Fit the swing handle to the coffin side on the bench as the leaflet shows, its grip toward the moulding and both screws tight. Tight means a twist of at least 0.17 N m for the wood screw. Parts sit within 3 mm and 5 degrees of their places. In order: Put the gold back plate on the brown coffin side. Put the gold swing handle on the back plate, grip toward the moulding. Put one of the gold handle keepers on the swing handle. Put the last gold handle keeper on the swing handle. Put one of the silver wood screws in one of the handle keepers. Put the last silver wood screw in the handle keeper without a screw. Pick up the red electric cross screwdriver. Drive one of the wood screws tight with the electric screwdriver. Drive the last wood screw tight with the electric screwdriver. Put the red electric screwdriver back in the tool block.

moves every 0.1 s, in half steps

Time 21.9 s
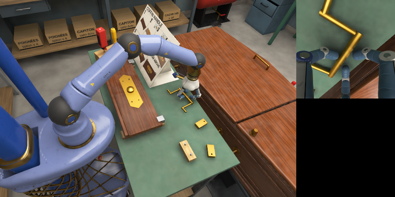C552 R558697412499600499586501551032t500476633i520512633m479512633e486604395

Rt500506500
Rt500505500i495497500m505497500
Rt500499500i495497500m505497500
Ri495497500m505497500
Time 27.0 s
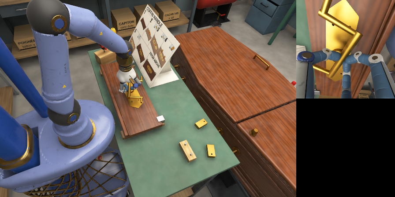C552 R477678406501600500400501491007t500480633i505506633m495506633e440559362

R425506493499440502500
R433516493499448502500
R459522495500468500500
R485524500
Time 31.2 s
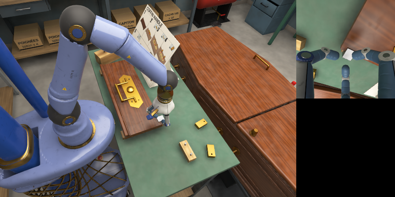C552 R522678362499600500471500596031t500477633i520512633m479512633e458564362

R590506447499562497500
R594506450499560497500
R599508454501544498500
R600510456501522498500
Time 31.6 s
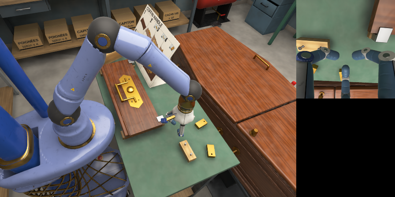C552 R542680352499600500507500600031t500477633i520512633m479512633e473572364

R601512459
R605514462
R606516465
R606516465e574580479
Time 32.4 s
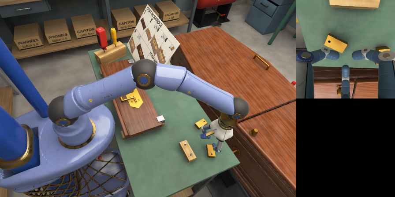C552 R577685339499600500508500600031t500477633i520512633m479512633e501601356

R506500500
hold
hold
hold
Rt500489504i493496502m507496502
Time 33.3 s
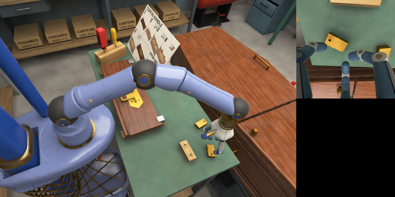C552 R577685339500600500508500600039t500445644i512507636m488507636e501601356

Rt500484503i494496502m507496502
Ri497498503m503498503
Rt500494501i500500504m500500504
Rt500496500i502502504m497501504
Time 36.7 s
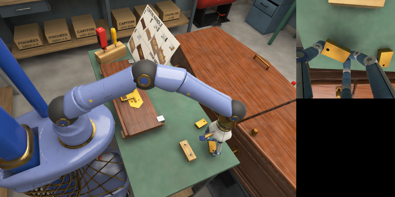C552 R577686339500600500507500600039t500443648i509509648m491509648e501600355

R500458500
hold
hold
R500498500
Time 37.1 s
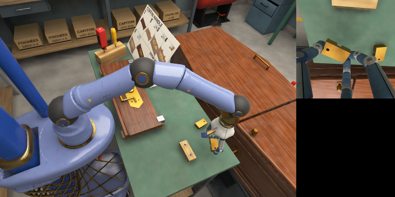C552 R577681339500600500507500600039t500443648i509509648m491509648e500599355

R495496503
R477496520498502499500
R455496542498504499500
R434492563500512500500e452446552
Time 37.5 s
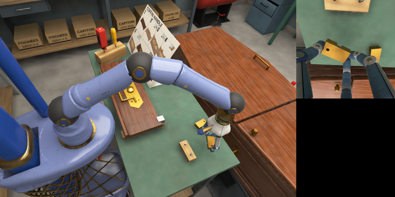C552 R572681343501600499508501600039t500443648i509509648m491509648e496594359

R422490572499520502500
R419490577499524502500
R418492579499526502500
R416492578499526502500
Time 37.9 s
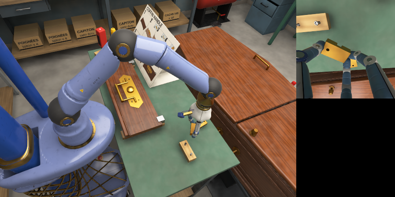C552 R556680359501600499524500597039t500443648i509509648m491509648e483582369

R418490579499528502500
R419488577499530502500
R418490579501532503500e435468534
R419492577501532503500
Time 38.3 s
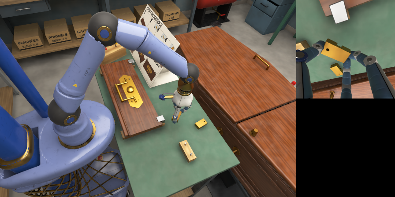C552 R539678375500600499544500590039t500443648i509509648m491509648e469574376

R419492577499532502500
R419492577499532502500
R420492579499534502500
R420494579499532502500
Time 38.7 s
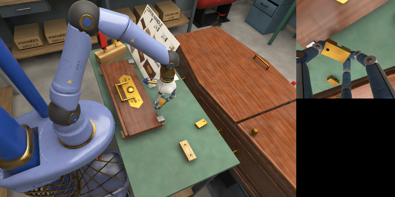C552 R522677391500600499564500577039t500443648i509509648m491509648e455569380

R419494577499532502500
R419492577502532501500e443488513
R419492577502530501500
R418492579499528502500
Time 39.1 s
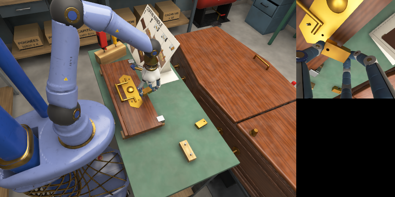C552 R505676408500600500580500560039t500443648i509509648m491509648e443566382

R419492577499528502500
R418494579499526502500
R419496577502524501500
R427502569502518501500
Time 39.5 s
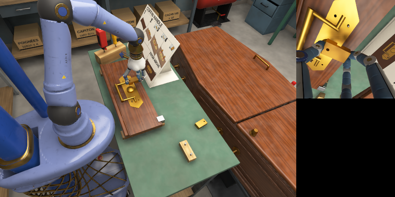C552 R488675424500600499590500544039t500443648i509509648m491509648e434566384

R442508557502514501500
R466518535
R486520512499502502500
R498514499
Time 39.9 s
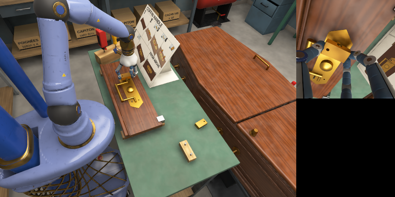C552 R479678432500600499592500538039t500443648i509509648m491509648e431567388

hold
hold
hold
R500502500
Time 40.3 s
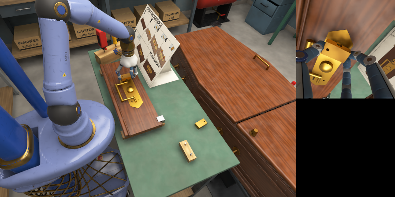C552 R479679432500600499592501538039t500443648i509509648m491509648e431568389

R500508500e496506507
R501510498e497506510
R501510498
hold
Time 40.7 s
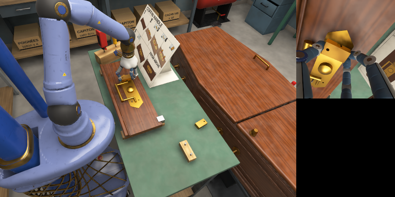C552 R479681432500600499592501538039t500443648i508509648m491509648e431568390

hold
hold
R500506500
R500512500
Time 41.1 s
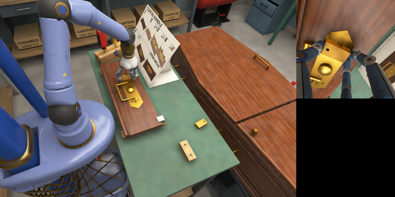C552 R479682432499600499592501538039t500443648i508509648m491509648e431569391

R500510500
hold
hold
Rt500487499i506503500m494503500
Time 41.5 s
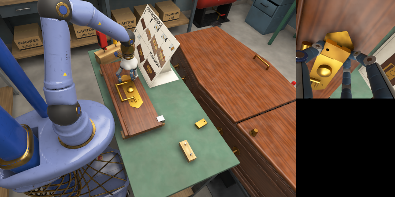C552 R479683432500600499592501538039t500443648i508509648m491509648e431569391

Rt500482497i508505500m492505500
Rt500477495i508504499m492504499
Rt500483496i507504500m493504500
R500500500t500494500i501499500m499499500
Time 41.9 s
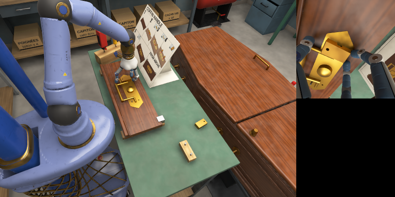C552 R479683432499600499592501538066t500420644i516513647m483513647e431569391

Rt500498501i499497500m502497500
Rt500501502i498496500m503496500
Rt500501501
Rt500502501i499497500
Ri499496499m501497499
Ri498495498m502496498
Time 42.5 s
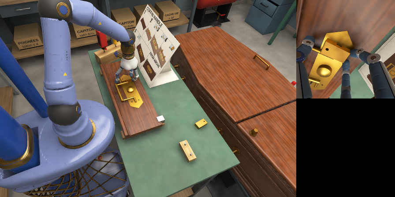C552 R480683432500600499592501538060t500421646i515509647m485509647e431569391

Ri498495498m502495498
Ri497495497m502495498
R500498500
R502494501m503496499
R503474499i498497499m503497499
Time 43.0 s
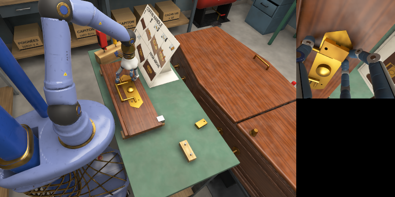C552 R480682432499600499592501538057t500422647i513507645m486507646e432569392

R509454492i499498501m503499500
R541460471
R577482451500498500500i502503501m498503501
R597498441500496500500
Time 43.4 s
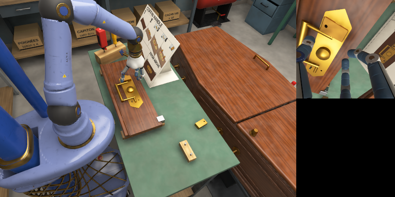C552 R491676425499600500592501539056t500422647i513507646m487507646e435567387

R599504439500494500500
R598508437
R600510437500496500500e555520511
R599512439501494498500e557524512
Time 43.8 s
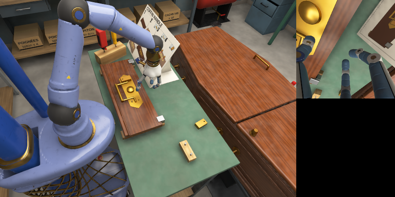C552 R511678412499600500590501543059t500422647i515508646m485509647e447570389

R599512439501494498500t500501500
R598510437499494497500
R599508435499494497500
R597508439501494498500
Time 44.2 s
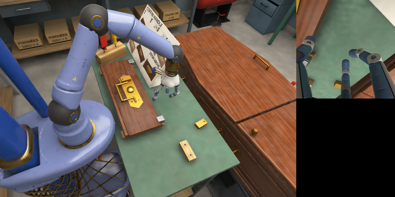C552 R532680399499600499588501547058t500423647i515508646m485509647e461576389

R597508439501496498500
R597510439501496498500
R597510439501496498500
R597510439501494498500e574554479
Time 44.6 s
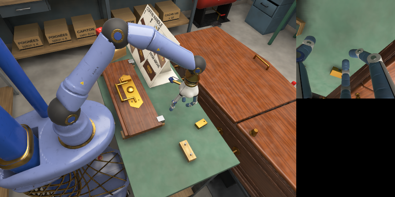C552 R552682387499600500587501550058t500423647i515508646m485509647e477585385

R597510439501494498500
R597512439
R595512440501496498500
R581508450
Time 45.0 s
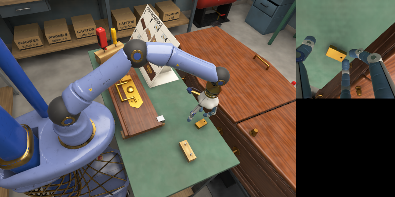C552 R572684374498600500585501553058t500423647i515508646m485509647e493599378

R562506465
R533504481
R513502494
hold
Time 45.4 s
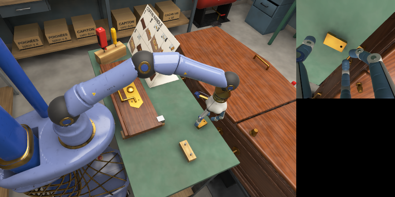C552 R578685371499600500585501553058t500423647i515508646m485509647e499606373

hold
R497516501
R495532503
R497538503
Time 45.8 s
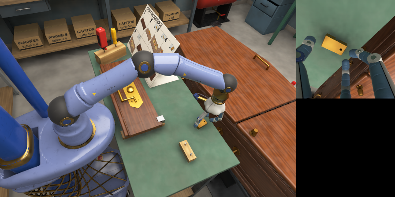C552 R578689371499600500585501553058t500423647i515508646m485509647e499607373

R497532501
R500524500
R500516500
R500508500
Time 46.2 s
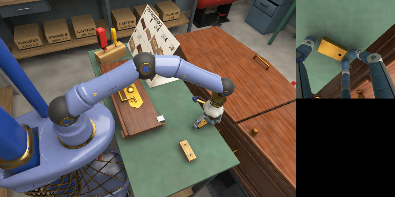C552 R578694371499600500585500553058t500423647i515508646m485509647e500609374

hold
hold
Rt500510501i494496501m506496500
Rt500522503
Rt500521502i494497500
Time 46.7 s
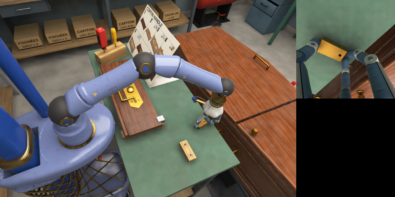C552 R577694371500600500585500553043t500436649i511506648m490506647e500609374

Rt500521500
Rt500523499m503498499
Rt500527498i496494497m504495497
R500502500t500530497i495490496m505490496
